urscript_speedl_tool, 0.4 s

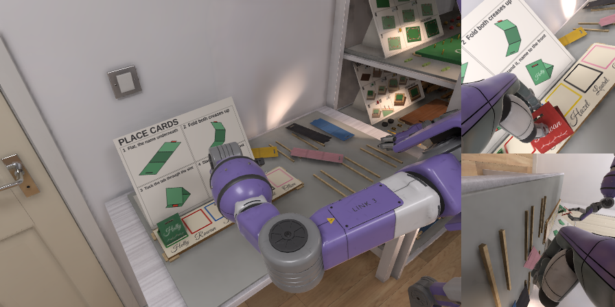R 480 660 904, -52 50 69, -78 4 -62, 0, tips 22 44 81, 17 48 125, 6 44 74, -10 40 66. L -61 618 660, 2 100 -5, 27 -6 -96, 14, tips 16 -33 125, 21 -62 125, 4 -62 124, -12 -58 122. Base. Camera 1531, -5 58 81, 100 9 0

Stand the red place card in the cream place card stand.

speedl(in_tool([0.000, 0.000, 0.000, 0.00, 0.00, 0.00]), a=5) # right
rq_move(255) # right
set_thumb([0.000, 0.000, 0.000]) # right
set_index([0.000, 0.000, 0.000]) # right
set_middle([0.000, 0.000, 0.000]) # right
set_ring([0.000, 0.000, 0.000]) # right
speedl(in_tool([-0.166, -0.023, 0.018, 0.00, 0.02, -0.44]), a=5) # left
rq_move(254) # left
set_thumb([0.000, 0.000, 0.000]) # left
set_index([0.000, 0.000, 0.000]) # left
set_middle([0.000, 0.000, 0.000]) # left
set_ring([0.000, 0.000, 0.000]) # left
set_base([0.000, 0.000, 0.000])
